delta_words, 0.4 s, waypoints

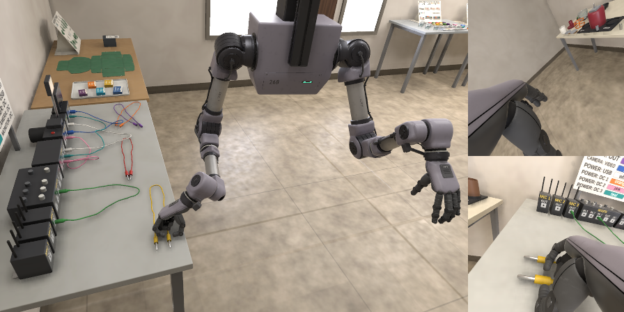R -172 888 762, -3 93 -37, -100 -4 -1, 12, tips 16 27 108, 23 65 110, 5 43 74, -11 40 66, -27 38 60. L 616 635 707, 0 100 0, -15 0 99, 96, tips 15 12 123, 26 -106 124, 5 -106 125, -16 -106 122, -40 -102 103. Base. Camera 897, 4 57 82, 100 -6 0

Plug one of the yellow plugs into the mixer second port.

R down 12 open 1t500500500i501500500m500500499r500500500l500500500 L right 0t500500500i500500500m500500500l500500500 B500500500
